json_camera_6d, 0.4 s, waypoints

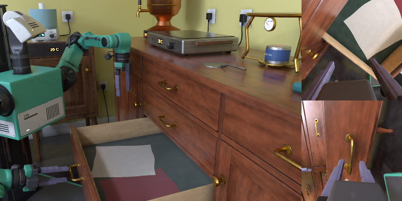R -316 270 1025, 82 5 57, -22 95 23, 34. L -126 -45 1294, 0 95 32, -39 29 -87, 80. Camera 1077, 0 -95 -32
{"right": {"position": [-0.316, 0.270, 1.025], "rotation": [0.528, 0.309, -0.791, -0.218, 0.950, 0.225], "gripper": 0.034}, "left": {"position": [-0.126, -0.045, 1.294], "rotation": [0.919, 0.126, -0.374, -0.394, 0.292, -0.871], "gripper": 0.080}}

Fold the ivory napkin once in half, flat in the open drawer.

{"right": {"position": [-0.325, 0.179, 0.989], "rotation": [0.529, 0.309, -0.790, -0.219, 0.949, 0.225], "gripper": 0.034}, "left": {"position": [-0.126, -0.136, 1.263], "rotation": [0.919, 0.125, -0.374, -0.394, 0.292, -0.871], "gripper": 0.080}}
